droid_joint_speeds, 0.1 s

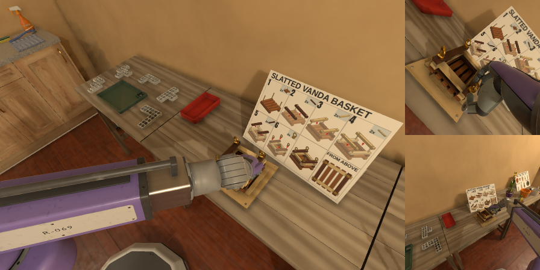R joints 41 77 62 30 -54 -58, 556 -328 876, -1 -1 -100, 100 6 -1, 14, tips 18 25 104, 18 70 106, 6 37 87, -9 32 78, -18 32 70. Torso joints 697. Base. Camera 228 -480 1485, 51 45 -73, 54 -83 -14

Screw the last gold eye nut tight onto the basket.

[0.07, 0.08, 0.239, 0.22, -1.42, -1.83, 0.91, 0.000, 0.000, 0.000, -0.001, -0.015, -0.005, 0.000, 0.000, 0.000, 0.000, 0.000, 0.000, 0.000, 0.000, 0.000, 0.000, 0.000, 0.000, 0.00]
